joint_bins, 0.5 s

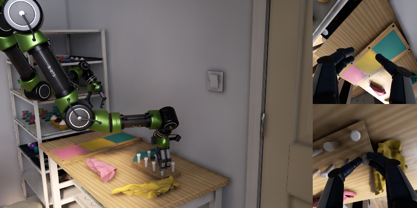R joints 20 17 71 40 -91 85, 559 -318 841, 0 -1 -100, -26 -97 1, 12, tips 0 -15 146, 12 12 147, -12 15 147. L joints 24 23 87 -143 92 -62, 602 381 984, 0 0 -100, 70 -71 0, 50, tips 0 34 145, 12 -33 146, -12 -33 146. Torso joints 721. Base. Camera -204 -1303 1383, 59 78 -21, 80 -60 -3

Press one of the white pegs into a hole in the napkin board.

128 128 128 128 128 128 0 128 145 119 128 114 122 128 114 122 128 128 128 128 128 128 101 128 128 128 128 128 128 128 128 128 128 128 128 128
